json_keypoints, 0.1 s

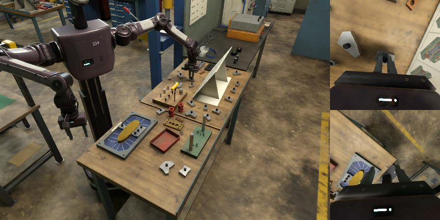R 476 -242 1082, 0 1 -100, -36 -93 -1, 59. L 153 735 893, 0 0 -100, 82 57 0, 12. Base. Camera 1315 -317 1826, -64 43 -63, 57 82 -2
{"right": {"points": [476.0, -242.3, 1201.8, 490.3, -204.5, 1082.0, 462.1, -278.7, 1081.5]}, "left": {"points": [153.5, 734.7, 1013.3, 166.6, 744.2, 893.3, 140.1, 725.7, 893.3]}, "base": [0.0, 0.0, 0.000]}

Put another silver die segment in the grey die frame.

{"right": {"points": [476.4, -241.5, 1201.8, 490.7, -203.6, 1082.0, 462.5, -277.8, 1081.5]}, "left": {"points": [154.2, 735.5, 1028.3, 162.3, 741.1, 908.3, 145.5, 730.0, 908.3]}, "base": [0.0, 0.1, 0.000]}
